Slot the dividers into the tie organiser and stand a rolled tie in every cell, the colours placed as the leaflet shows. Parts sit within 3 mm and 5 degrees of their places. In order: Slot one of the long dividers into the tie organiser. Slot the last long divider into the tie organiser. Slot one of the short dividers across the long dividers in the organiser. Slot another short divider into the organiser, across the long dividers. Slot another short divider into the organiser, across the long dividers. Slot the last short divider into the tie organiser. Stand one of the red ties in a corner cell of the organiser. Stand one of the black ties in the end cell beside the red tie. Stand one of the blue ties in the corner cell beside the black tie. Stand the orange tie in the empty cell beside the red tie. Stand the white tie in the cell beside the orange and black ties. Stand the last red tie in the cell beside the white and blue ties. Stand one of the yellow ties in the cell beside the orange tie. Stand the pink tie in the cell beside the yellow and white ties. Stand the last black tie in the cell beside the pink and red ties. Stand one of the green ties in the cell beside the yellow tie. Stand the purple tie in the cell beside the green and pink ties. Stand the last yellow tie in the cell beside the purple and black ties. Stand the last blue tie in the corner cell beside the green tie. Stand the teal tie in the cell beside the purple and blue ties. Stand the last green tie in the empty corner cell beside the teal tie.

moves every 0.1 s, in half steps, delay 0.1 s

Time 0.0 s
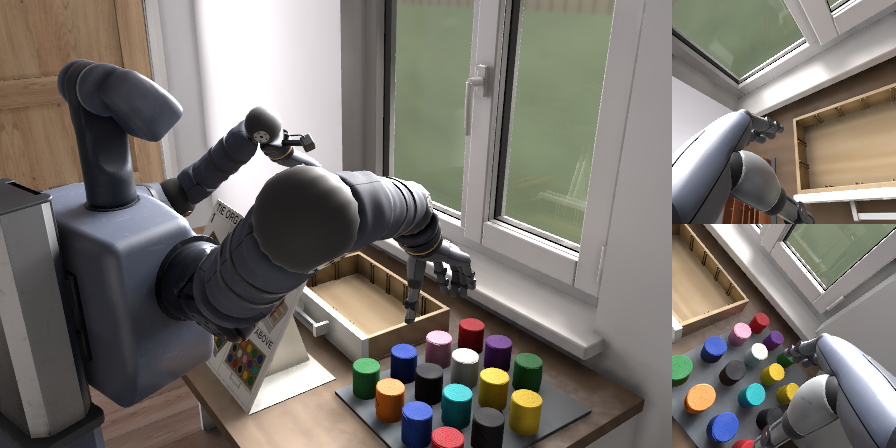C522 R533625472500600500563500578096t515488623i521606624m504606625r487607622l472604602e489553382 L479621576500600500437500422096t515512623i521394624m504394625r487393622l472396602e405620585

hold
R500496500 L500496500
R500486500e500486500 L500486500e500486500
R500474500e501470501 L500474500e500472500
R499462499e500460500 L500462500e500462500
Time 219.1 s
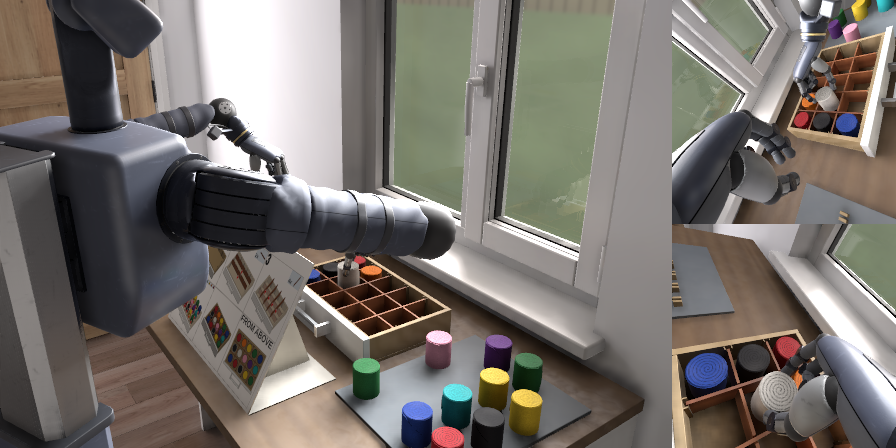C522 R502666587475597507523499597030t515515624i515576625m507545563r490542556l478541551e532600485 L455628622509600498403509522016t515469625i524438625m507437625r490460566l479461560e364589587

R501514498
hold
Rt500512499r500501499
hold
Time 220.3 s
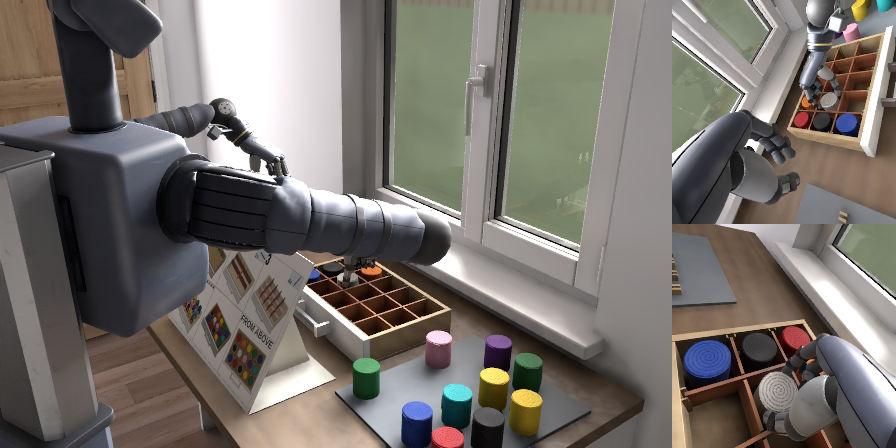C522 R502672587475597507523499597030t515515625i515575625m507545563r490543556l478541551e530603485 L455628622509600498403509522016t515469625i524438625m507437625r490460566l479461560e364589587

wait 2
Rt497490499i499504500
hold
Rt497490499i499505500
Rt498492500
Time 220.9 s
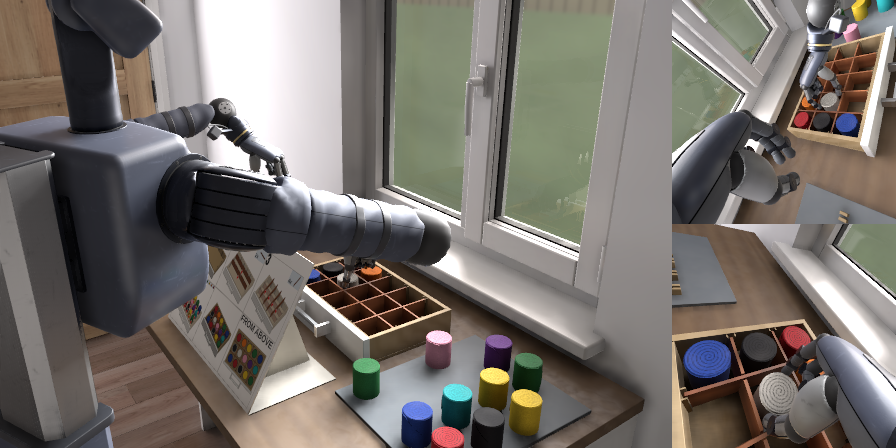C522 R502672587475597508523498597035t513511624i514578625m507545563r490543556l478541551e530603485 L455628622509600498403509522016t515469625i524438625m507437625r490460566l479461560e364589587

Rt498492500i500501500
R502502497t498492500i500499500
Rt499492500
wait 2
R500492496
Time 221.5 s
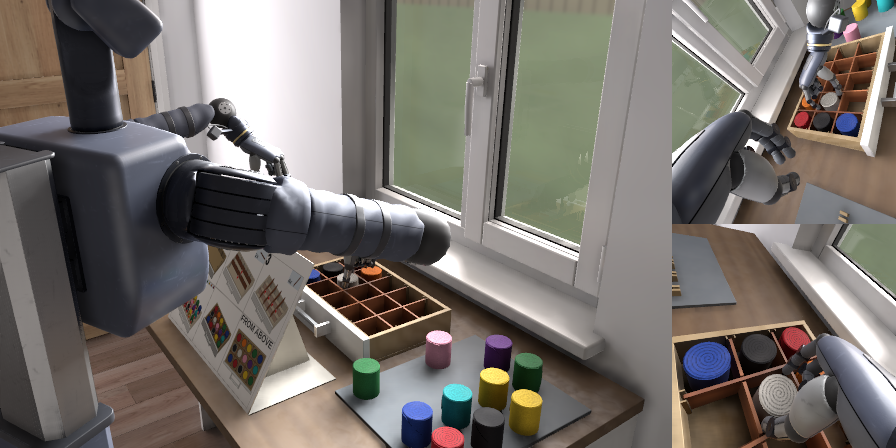C522 R502672587475597508523498597038t514509625i514579625m507545563r490543556l478541551e530603486 L455629623509600498403509522016t515469625i524438625m507437625r490460566l479461560e364589587

R500478496t499494499
R502462497t499496499
R504450493t499503500i502500500
R510446466t500505500
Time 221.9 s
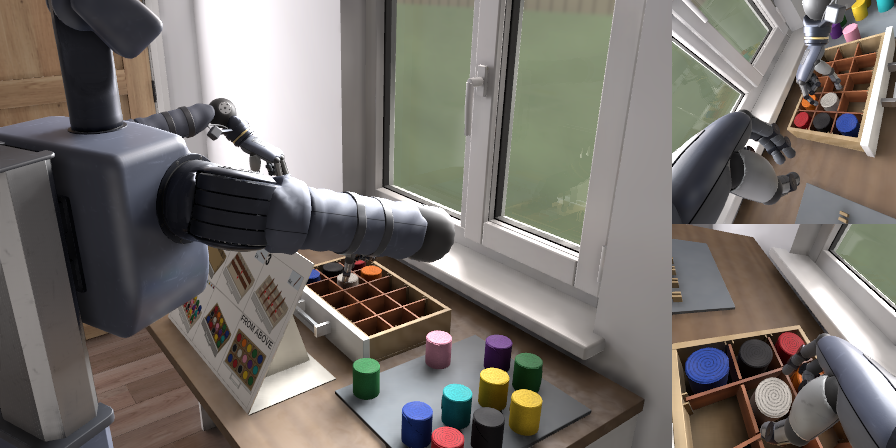C522 R502666587475597508524498597043t513504624i514579625m507545563r490543556l478541551e531601485 L455628622509600498403509522016t515469625i524438625m507437625r490460566l479461560e364589587

R516450435t500505500i502501500
R524470412500498500500i502501500e539472419
R529488404500496500500t500502500i502501500
R531498400i502500500
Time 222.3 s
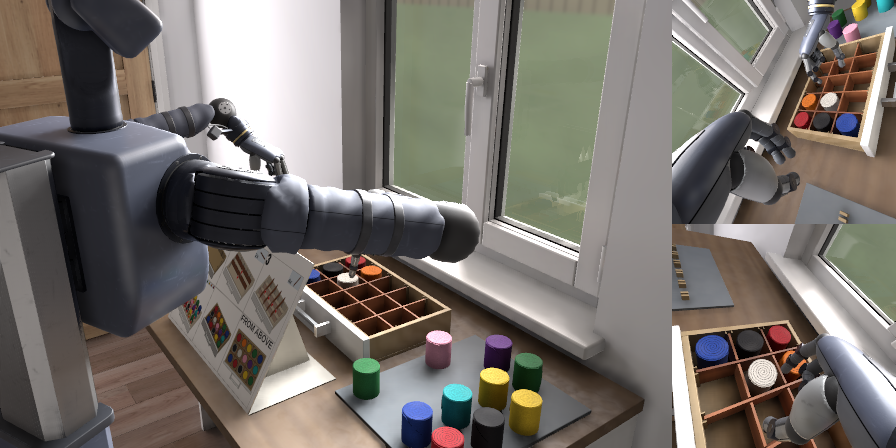C522 R507657572476597508523498597038t512509624i517580625m507545563r490543556l478541551e538595472 L455628622509600498403509522016t515469625i524438625m507437625r490460566l479461560e364589587

R528500401499496502500i502500500
R528500401499496502500i502500500
R527502403499496502500i502500500
R527502403499496502500i502500500
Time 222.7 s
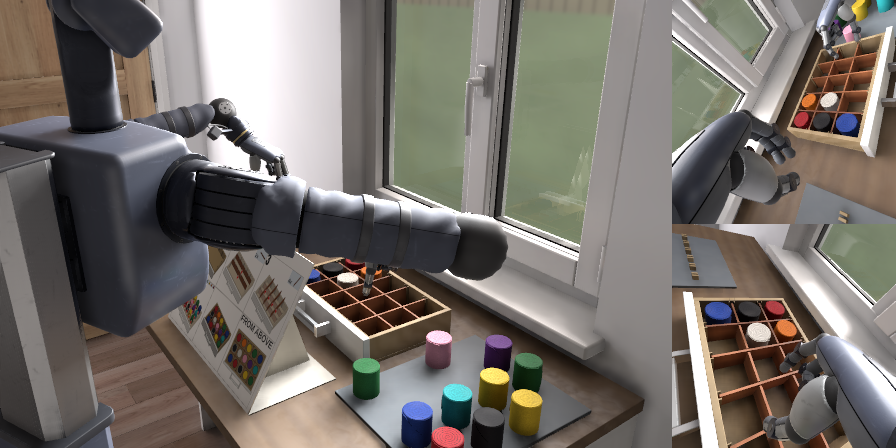C522 R513657550475597507521498598038t512510624i519580625m507545563r490543556l478541551e543591451 L455629622509600498403509522016t515469625i524438625m507437625r490460566l479461560e364589587

R527502403498496499500
R527502403498496499500
R529502404499496502500
R527502403499496502500
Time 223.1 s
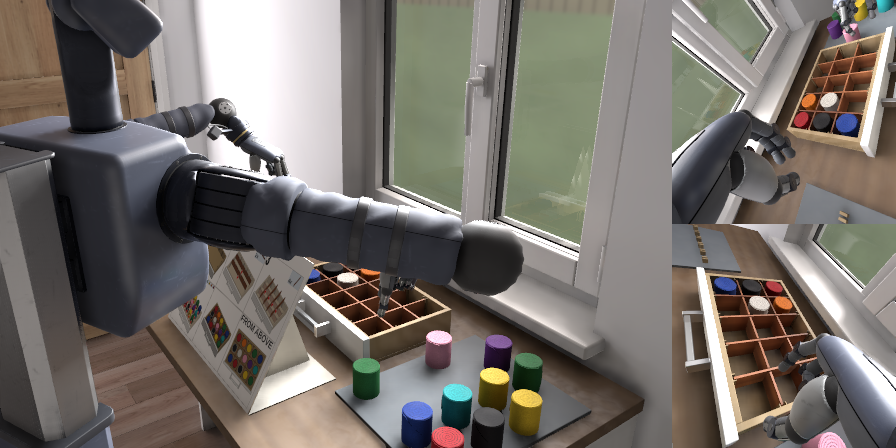C522 R519657528475597506518498598038t512510624i521580625m507545563r490543556l478541551e542586429 L455628622509600498403509522016t515469625i524438625m507437625r490460566l479461560e364589587

R523502401500496500500
R525500402500496500500
R529498404499496502500
R527498403499496502500
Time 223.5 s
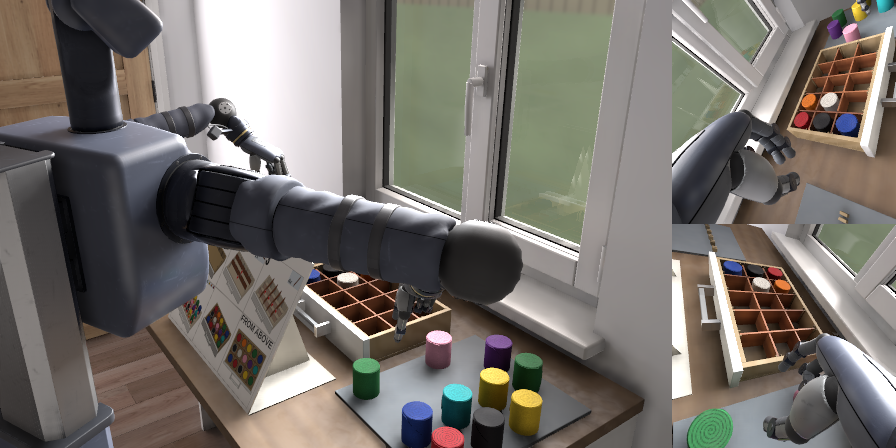C522 R525658506475597506515498599038t512510624i521580625m507545563r490543556l478541551e535578410 L455628622509600498403509522016t515469625i524438625m507437625r490460566l479461560e364589587

R523498401500496500500e453468432
R521500402498496499500e451474436
R520500403500496500500e448482441
R523502405500496500500e448488446
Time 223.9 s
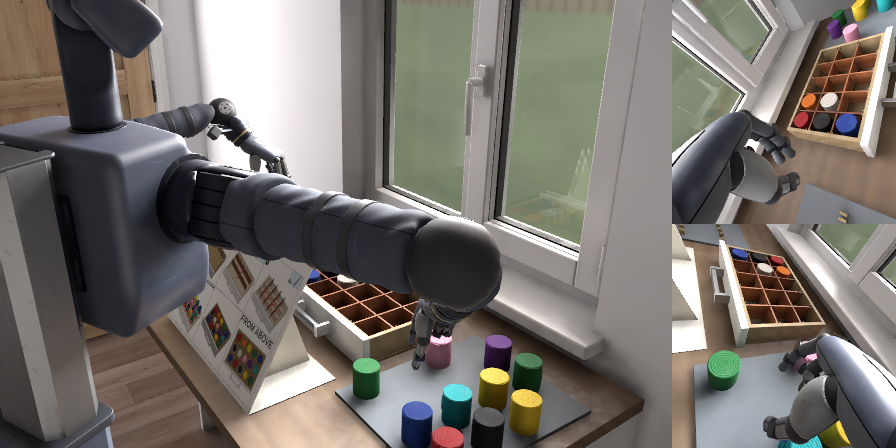C522 R530657485475597505513498599038t512510624i521580625m507545563r490543556l478541551e525570395 L455628622509600498403509522016t515469625i524438625m507437625r490460566l479461560e364589587

R526502405499496502500
R524500404499496502500
R522500403500496500500
R522506403
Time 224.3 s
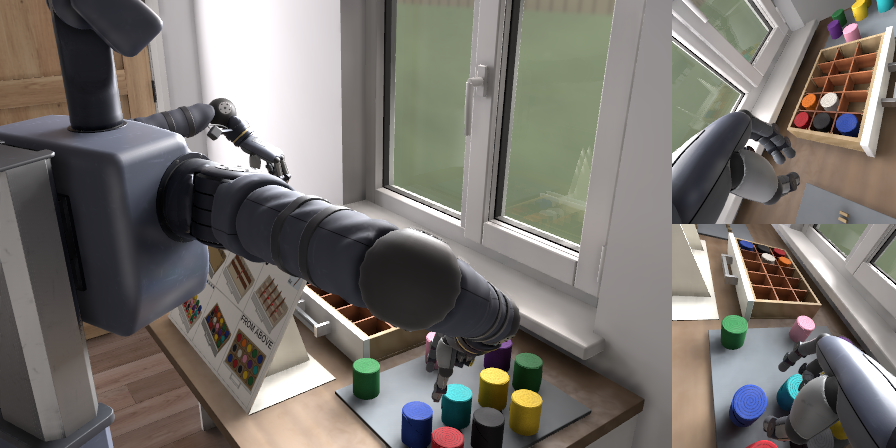C522 R536657463474596505511498599038t512510624i521580625m507545563r490543556l478541551e513569383 L455628622509600498403509522016t515469625i524438625m507437625r490460566l479461560e364589587

R522518411498498499500
R513534448
R503542483499498502500
R501528498
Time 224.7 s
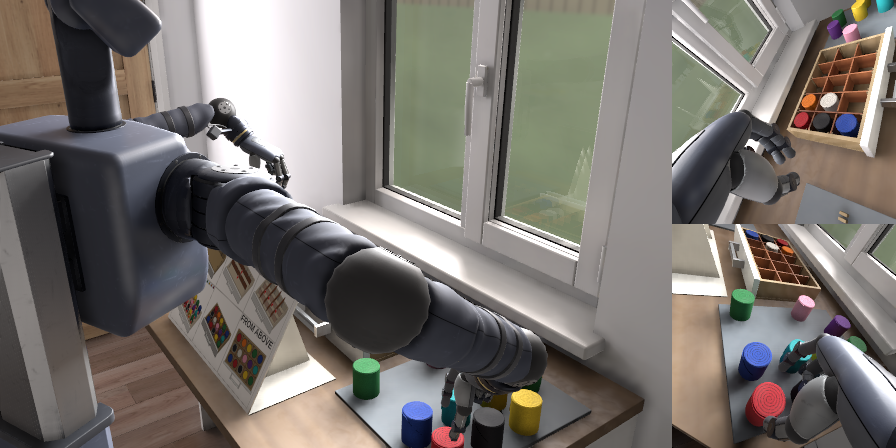C522 R539663448475597505510498600038t512510624i521580625m507545563r490543556l478541551e505571378 L455628622509600498403509522016t515469625i524438625m507437625r490460566l479461560e364589587

hold
hold
hold
hold
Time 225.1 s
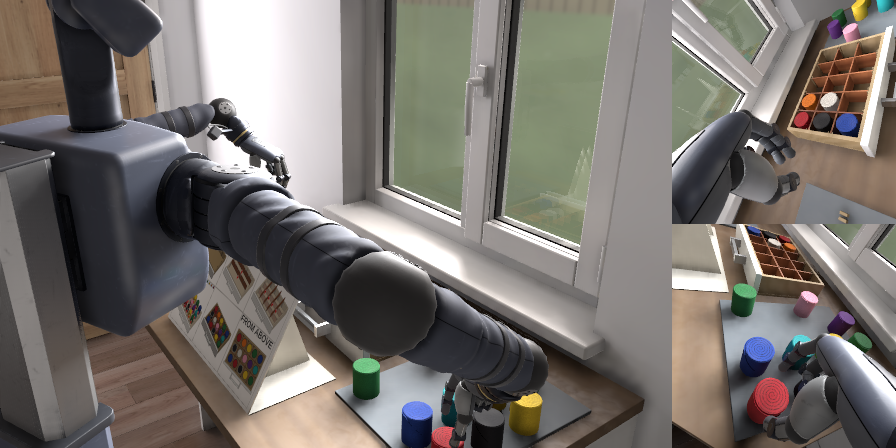C522 R539665448474597504509498600038t512510624i521580625m507545563r490543556l478541551e507572378 L455628622509600498403509522016t515469625i524438625m507437625r490460566l479461560e364589587

R499508502t503499500i495505500m500499508r500498507l501498506
R499516502
R499522502i495504500
R499522502m500500506r500500502
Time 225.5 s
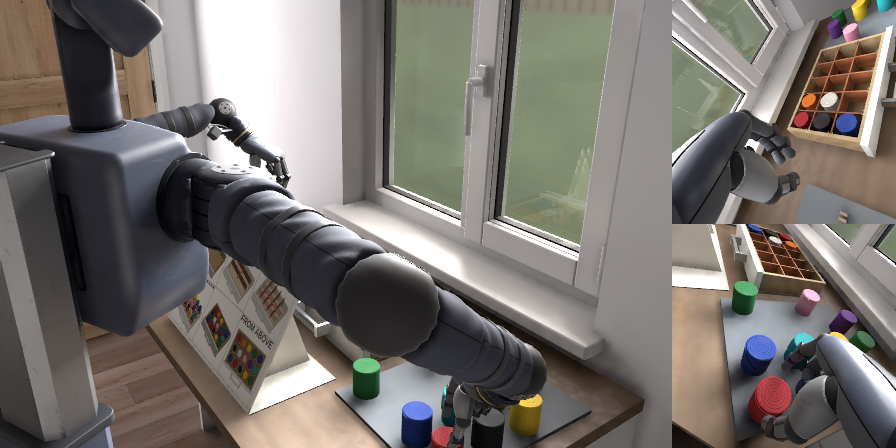C522 R539667448474596504509498600040t515509624i516584626m507543570r490541562l479539556e507573379 L455628622509600498403509522016t515469625i524438625m507437625r490460566l479461560e364589587

R500520500r500500502l500500502
R500516500r500500502
Rr500500502l500500502
hold
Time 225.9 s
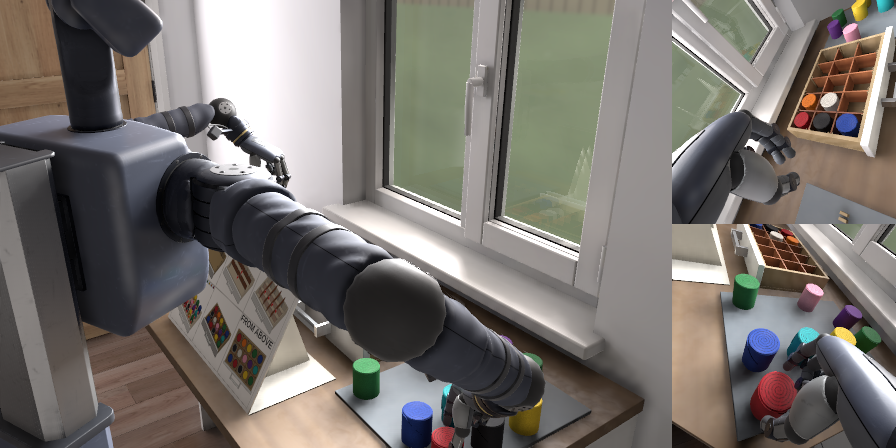C522 R539671448474596504509498600041t515508624i515585626m507543575r490541564l479539559e509575380 L455628622509600498403509522016t515469625i524438625m507437625r490460566l479461560e364589587

Rr500499501
hold
Rt499505500i500496500
hold
Rt500505500i500496500
Rt500504500i500495500
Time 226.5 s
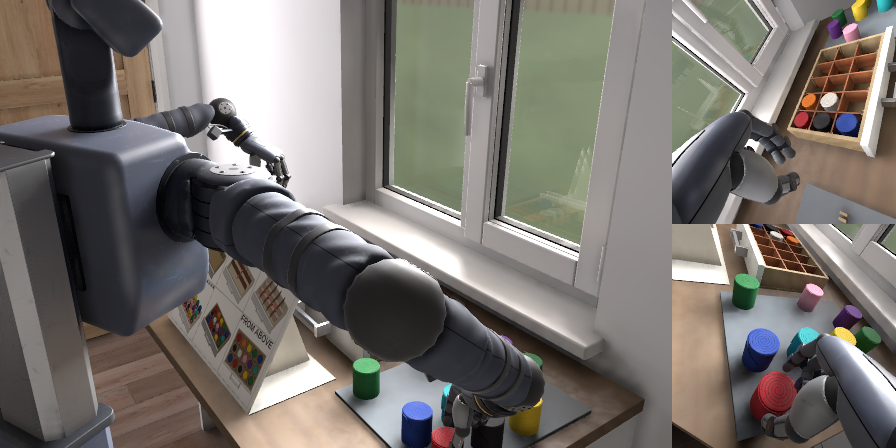C522 R539671448474597504509498600036t515512624i515582626m507543575r490540566l479539559e509575380 L455628622509600498403509522016t515469625i524438625m507437625r490460566l479461560e364589587

Ri500495500
Rt500503500i500495500
Rt500499500i500499500
Rt501503500i501496499m500500499
Rt501508500i501491499m500500497r500501498l500500498
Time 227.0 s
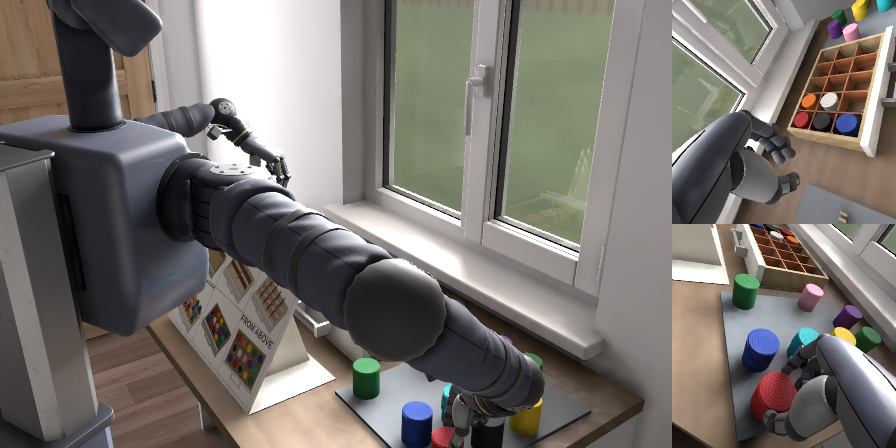C522 R539671448474597504509498600031t515515624i515578626m507543575r490540566l479539559e509575380 L455628622509600498403509522016t515469625i524438625m507437625r490460566l479461560e364589587

Rt501512499i501489499r500500497
Ri501490499m500500497r500500497l501500497
Rt500513498i501488498m500500497r500500497
Rm500500497r500500497l501500498
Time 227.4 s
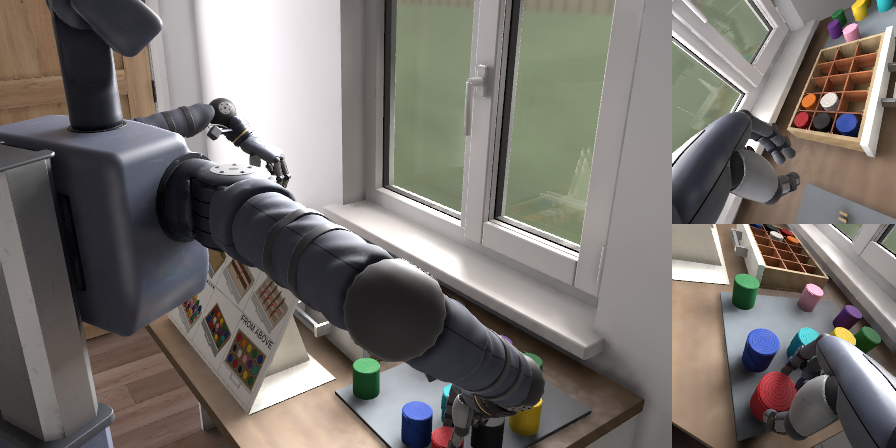C522 R539671448474597504509498600029t515516624i515576625m507543571r490540563l479539557e509575380 L455628622509600498403509522016t515469625i524438625m507437625r490460566l479461560e364589587

Rm500500497r500500497l500500498
hold
Rm500500497r500501497l500500498
R500494500
R499488497m500500497r500501498l500501498
R498486499
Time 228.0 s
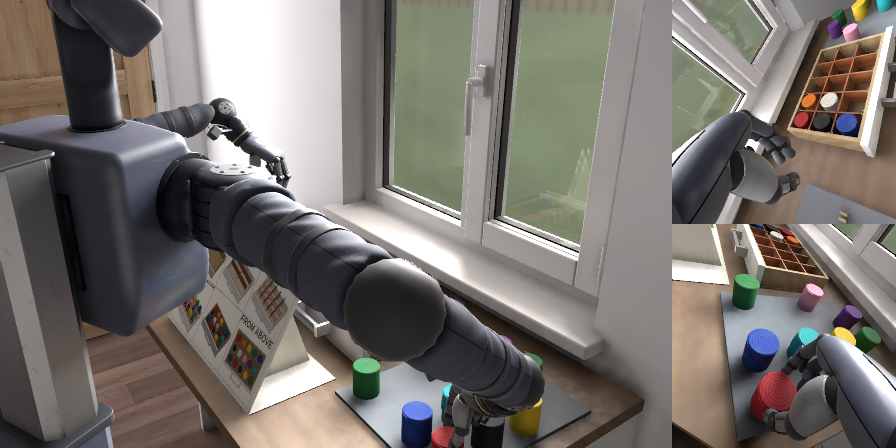C522 R539671448474597504509498600029t515516624i515576625m507544566r490541558l479539553e509575380 L455628622509600498403509522016t515469625i524438625m507437625r490460566l479461560e364589587

R499488502
R500492500m500501498r500501499l500501499
hold
hold
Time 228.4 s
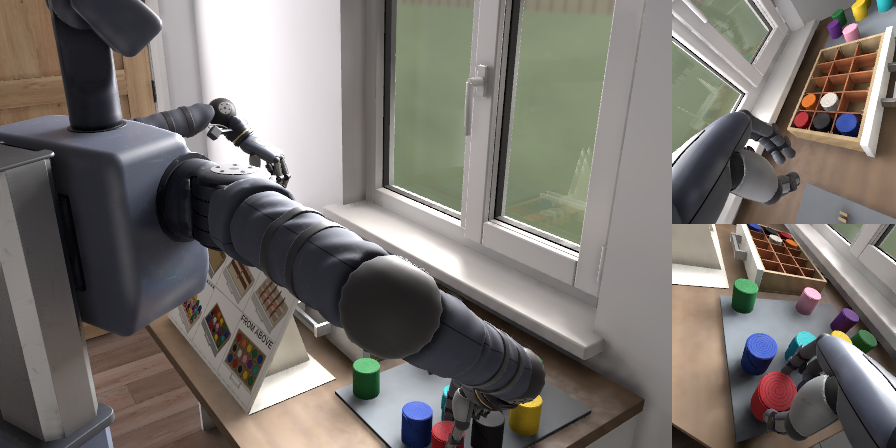C522 R539668448474597504509498600029t515516624i515576625m507544564r490542557l479541552e508574379 L455628622509600498403509522016t515469625i524438625m507437625r490460566l479461560e364589587

Rm500501500r499501499l500501499
R500496500
R500480500
R499458502
R495436509
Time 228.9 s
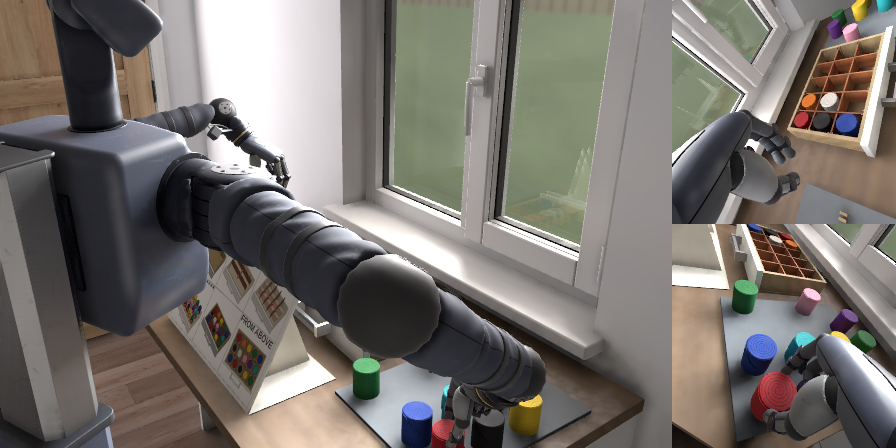C522 R539667448474597504509498600030t515516624i515576625m507545563r489543556l478542551e507573379 L455628622509600498403509522016t515469625i524438625m507437625r490460566l479461560e364589587

R494424519
R489438544
R483462568
R480484585
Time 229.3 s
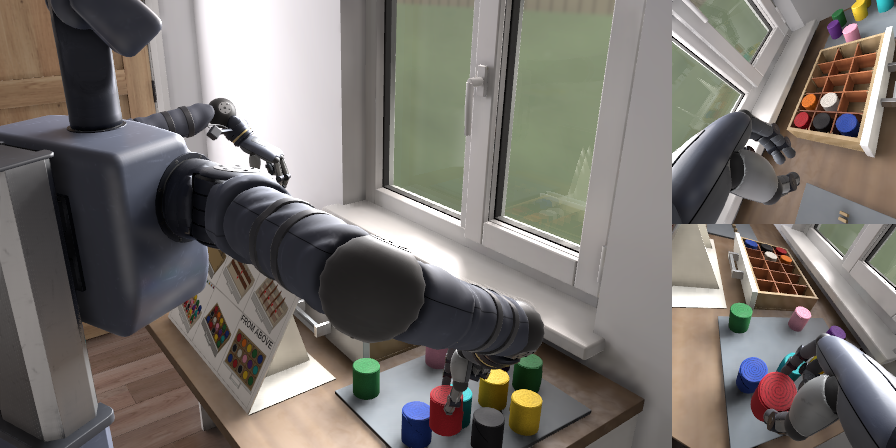C522 R537652453475597504509498600030t515516624i515576625m507545563r489543556l478542551e504567377 L455628622509600498403509522016t515469625i524438625m507437625r490460566l479461560e364589587

R479498591
R476500592
R476498592
R478498593
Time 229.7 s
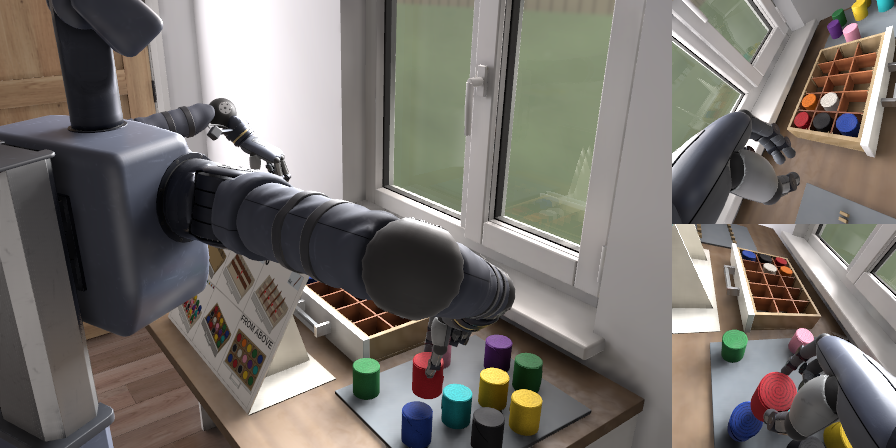C522 R533651473474596504509499600030t515516624i515576625m507545563r489543556l478542551e515566385 L455628622509600498403509522016t515469625i524438625m507437625r490460566l479461560e364589587

R478500593
R479500591
R479500591501502498500
R479500591
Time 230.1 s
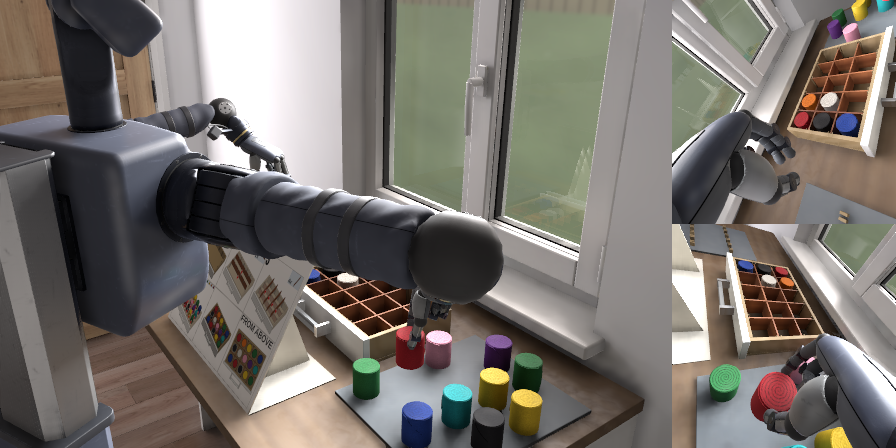C522 R528651493474596504509499600030t515516624i515576625m507545563r489543556l478542551e527570397 L455628622509600498403509522016t515469625i524438625m507437625r490460566l479461560e364589587

R477498590
R477500590
R477500590
R475500589
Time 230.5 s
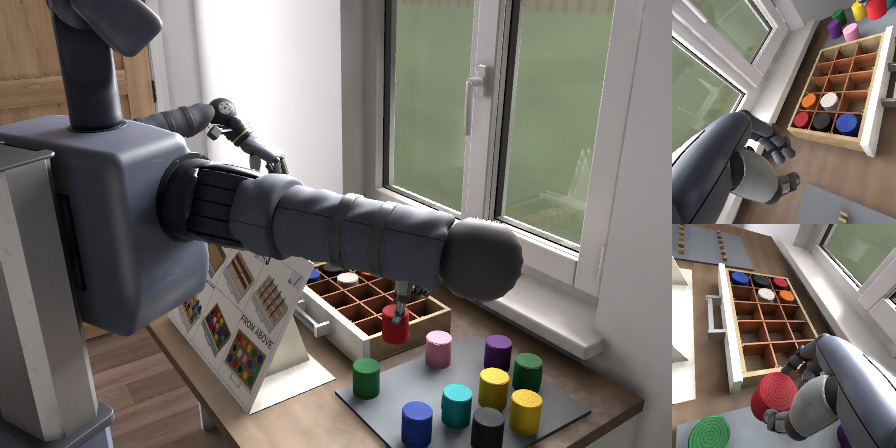C522 R523651514474597504509498600030t515516624i515576625m507545563r489543556l478542551e537578412 L455628622509600498403509522016t515469625i524438625m507437625r490460566l479461560e364589587

R470500586500502500500
R460500583
R452500581e515524584
R450498577e509520586
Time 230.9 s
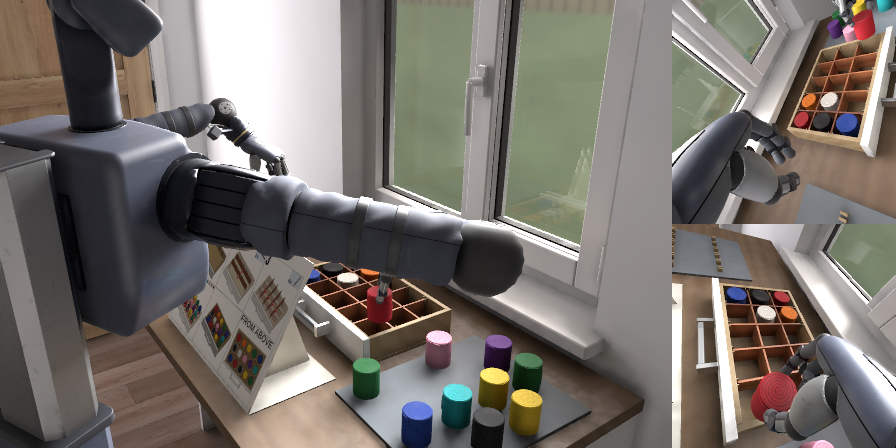C522 R516651533474597504510499599030t515516624i515576625m507545563r489543556l478542551e542586431 L455628622509600498403509522016t515469625i524438625m507437625r490460566l479461560e364589587

R450494577e503522584
R450496577e498524586
R451498576e493522586
R453498577e489520585
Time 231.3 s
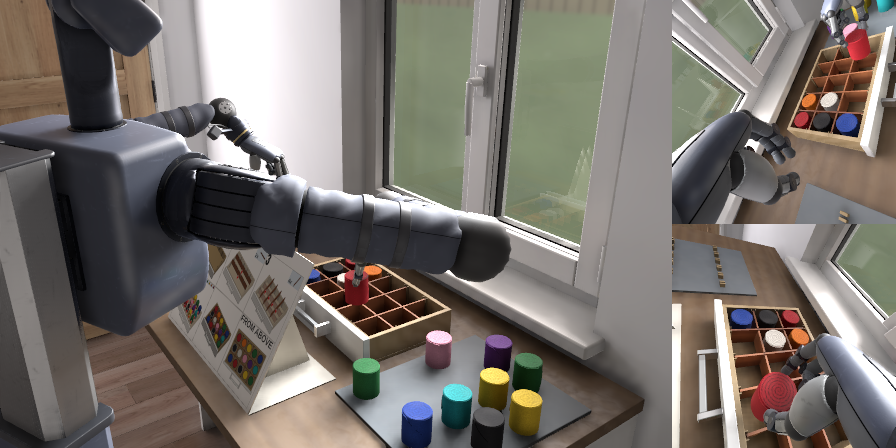C522 R505651551474597504510499599030t515516624i515576625m507545563r489543556l478542551e543591450 L455628622509600498403509522016t515469625i524438625m507437625r490460566l479461560e364589587

R452498578e483518587
R451498580e476516588
R456500579e472514583
R463506562e473512565
